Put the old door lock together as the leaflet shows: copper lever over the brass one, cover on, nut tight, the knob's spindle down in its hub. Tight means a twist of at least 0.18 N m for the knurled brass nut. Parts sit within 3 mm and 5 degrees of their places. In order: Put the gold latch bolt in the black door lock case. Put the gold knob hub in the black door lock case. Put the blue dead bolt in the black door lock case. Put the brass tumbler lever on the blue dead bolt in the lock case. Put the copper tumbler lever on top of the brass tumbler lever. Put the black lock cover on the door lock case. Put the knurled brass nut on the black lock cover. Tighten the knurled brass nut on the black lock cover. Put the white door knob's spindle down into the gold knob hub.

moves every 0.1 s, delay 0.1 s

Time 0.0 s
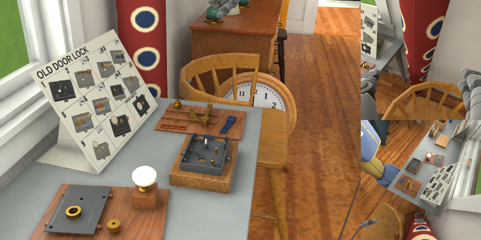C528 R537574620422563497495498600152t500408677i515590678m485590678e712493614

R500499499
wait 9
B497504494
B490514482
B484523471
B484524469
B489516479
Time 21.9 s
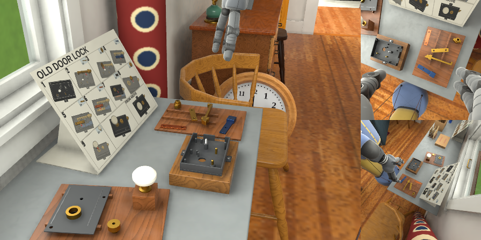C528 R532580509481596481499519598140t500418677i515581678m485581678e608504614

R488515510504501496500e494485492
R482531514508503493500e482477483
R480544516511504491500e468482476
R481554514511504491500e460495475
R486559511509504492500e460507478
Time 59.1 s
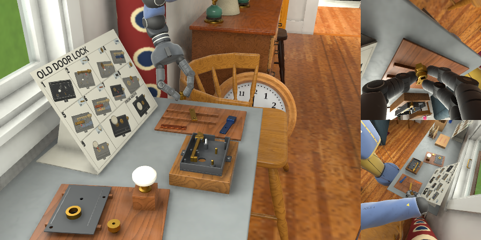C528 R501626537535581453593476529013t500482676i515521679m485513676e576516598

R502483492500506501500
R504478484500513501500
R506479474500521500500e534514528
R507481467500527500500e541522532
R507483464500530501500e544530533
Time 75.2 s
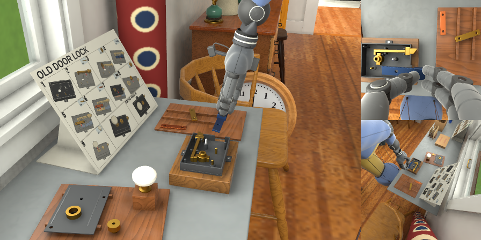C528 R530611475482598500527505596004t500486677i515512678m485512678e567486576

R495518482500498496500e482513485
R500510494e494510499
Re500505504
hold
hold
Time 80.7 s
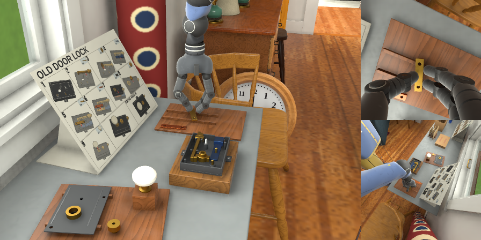C528 R511631521500600500600500509008t500484676i515514678m485515678e579508598

R501504499
R501503499
hold
hold
Rt500503501i500496500m500496500
Rt500504500i500495500
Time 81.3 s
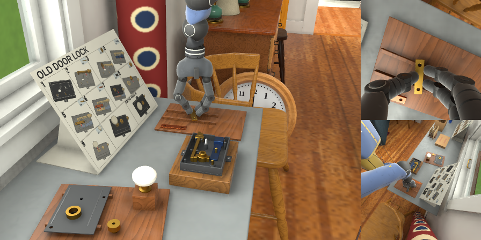C528 R511633521500600500600500509008t500484676i515514678m485515678e578510598

Rt500504500i500495500m500495500
Rt500505500i500500499m500499500
Rm500501500
Rt500501500i500498500m500499500
Rt500502499i500496500m500496499
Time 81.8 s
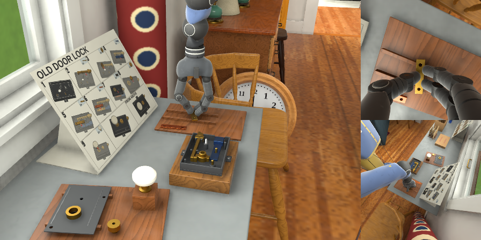C528 R511632521500600499600500509000t500489677i515512678m485512678e578509598

Rt500504498i500494499m500494498
Ri500494498
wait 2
R501499500
R501497500
R501493499
R501488499e503495501
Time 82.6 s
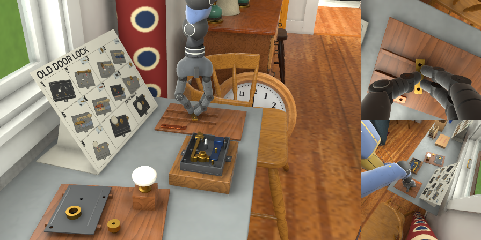C528 R511632521500600500600500509000t500490676i515509677m485509677e579509599

R501485499e504493501
R501484499e504494501
R501486499
R501489499
hold
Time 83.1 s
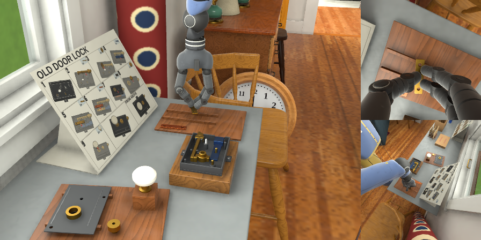C528 R511625521500600500600500509000t500490676i515509678m485509677e580506599

hold
R501498499
hold
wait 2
R502487495500501501500
R503476488501502505500
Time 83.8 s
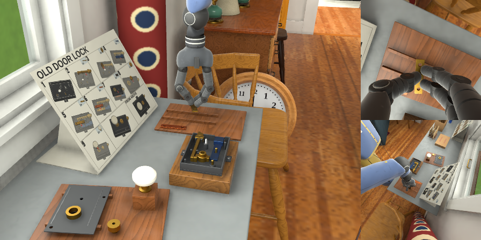C528 R511624521500600500600500509000t500490676i515509678m485509677e581505599

R506472476502503518500
R510475466503505530500e514493508
R513476454501506529500e500488496
R513479439496507517500e480483478
R511486432492508506500e469483467
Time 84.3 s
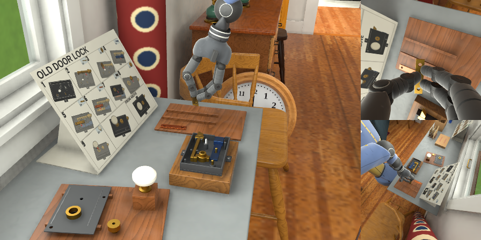C528 R515611504464593503593536501000t500490676i515509678m485509677e580497595

R511492430491508501500e465484461
R512497430491507498500e463488457
R512501430491507495500e462493454
R510507435495507487500e460496448
R506512446501506475500e460500444
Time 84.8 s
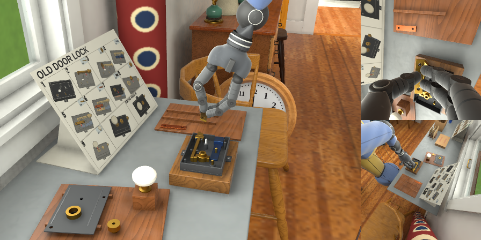C528 R519609470464593495592535483000t500490676i515509678m485509677e563490574

R504515454504504468500e462506443
R503518465503503476500e470511456
R503520478501502489500
R503513491
R502504497
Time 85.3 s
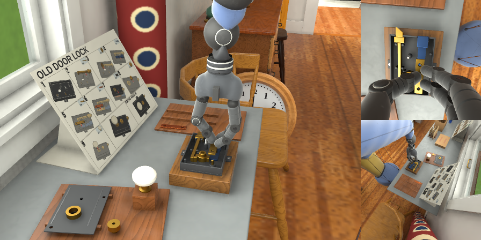C528 R522618449501600501597500476000t500490676i515509678m485509677e545492547

hold
hold
hold
hold
R501501500
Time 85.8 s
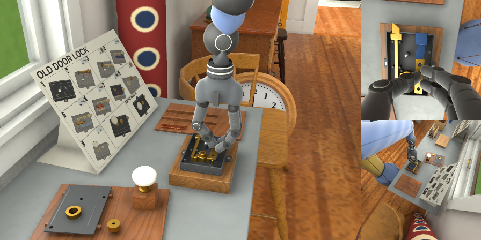C528 R522620448501600500597499476000t500490676i515509678m485509677e544493546

R501504501500501500500
R501506500
R501505499
R501504498
R501502499
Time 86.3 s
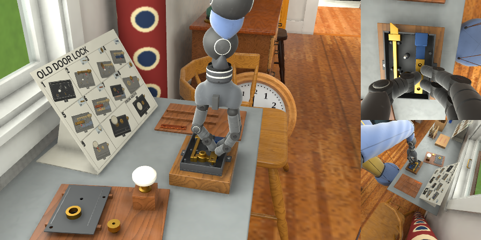C528 R522622448501600500597499475000t500490676i515509678m485509677e543495547

R501501499
hold
hold
hold
R501500499
R501501499
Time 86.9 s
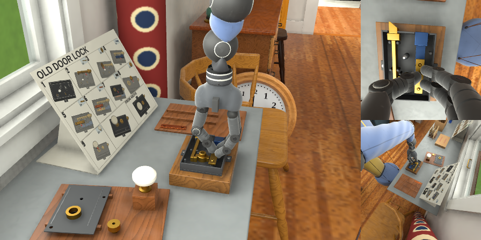C528 R522624448501600500597499475000t500490676i515509678m485509677e543496547

R501502499
R501501499
R501500499t500502498i500499499m500499499
Rt500498500i500502500m500502500
Rt500496501i500505501m500504501
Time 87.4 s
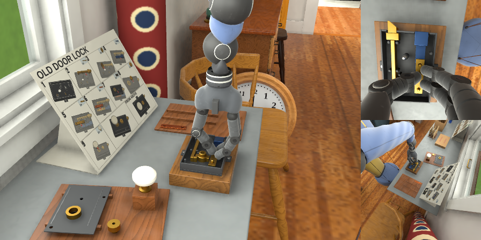C528 R522625448501600500597499475000t500489676i515509677m485509677e542497546

Rt500495501i500505501m500505501
Rt500497501
R501498499t500499500
R501489499i500503501
R501480500500501501500t500499500i500504501m500504501
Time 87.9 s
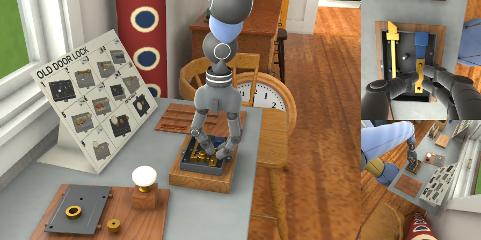C528 R522624448501600500597499475005t500485677i515513678m485513678e542496546

R499473505499505503500i500502500m500502500
R497472511498510506500m500501500e517487523
R493476522494518515500e525493539
R489482530491526524500e530500552
R483487541490535519500e530508553
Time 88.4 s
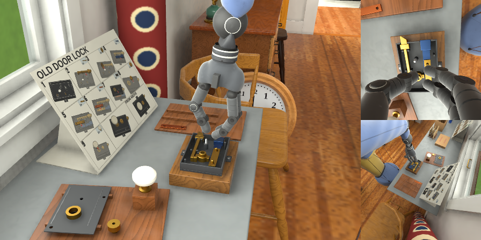C528 R519612455484599495589513455008t500484677i515515678m485515678e550490557

R477491549490542507500e528512547
R472498554489546500500e526517543
R473504554490546499500e522520538
R474510552492543493500e515519527
R475515549494539486500i500499500e507518517
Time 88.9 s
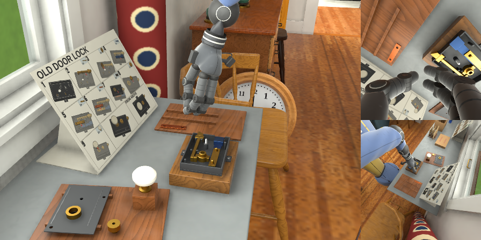C528 R504611485473596498521504402008t500484677i515515678m485515678e566498583

R477522542497533481500e494520503
R480529534499526480500e485520493
R487530521499515486500e486518492
R495524510500506495500
R501513504
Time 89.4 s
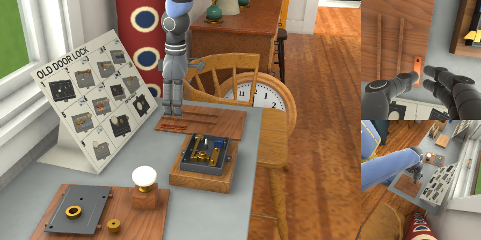C528 R496626502500600499481499402008t500484677i515514678m485515678e562507582

R502503500
hold
hold
hold
hold
hold
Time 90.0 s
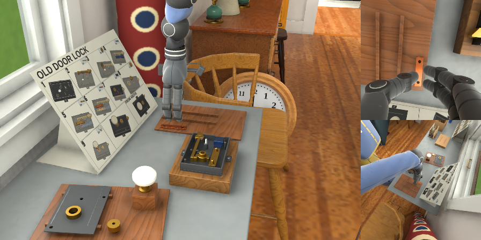C528 R496627502499600500482500402008t500484677i515514678m485515678e562508582

R501497499
hold
hold
hold
R501504500500501499500
R501509500501502499500
